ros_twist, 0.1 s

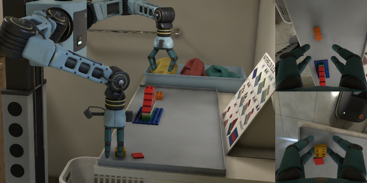R 321 -398 28, -2 0 -100, -20 98 0, 46, tips 19 -25 131, 19 37 131, -19 19 131, -19 -22 131. L 411 248 156, 0 0 -100, 99 -17 0, 55, tips 19 35 131, 19 -36 131, -19 -35 131, -19 36 131. Base. Camera 552 -1675 559, -12 96 -26, 99 13 3

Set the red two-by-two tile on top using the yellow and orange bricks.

right_twist: {linear: {x: 0.026, y: -0.028, z: 0.001}, angular: {x: 0.00, y: -0.01, z: 0.30}}
right_gripper: {position: 0.046}
right_thumb: {thumb_x: 0.000, thumb_y: 0.000, thumb_z: 0.000}
right_index: {index_x: 0.000, index_y: 0.000, index_z: 0.000}
right_middle: {middle_x: 0.000, middle_y: 0.000, middle_z: 0.000}
right_ring: {ring_x: 0.000, ring_y: 0.000, ring_z: 0.000}
left_twist: {linear: {x: 0.000, y: 0.000, z: 0.000}, angular: {x: 0.00, y: 0.00, z: 0.00}}
left_gripper: {position: 0.055}
left_thumb: {thumb_x: 0.000, thumb_y: 0.000, thumb_z: 0.000}
left_index: {index_x: 0.000, index_y: 0.000, index_z: 0.000}
left_middle: {middle_x: 0.000, middle_y: 0.000, middle_z: 0.000}
left_ring: {ring_x: 0.000, ring_y: 0.000, ring_z: 0.000}
cmd_vel: {linear: {x: 0.000, y: 0.000}, angular: {z: 0.00}}
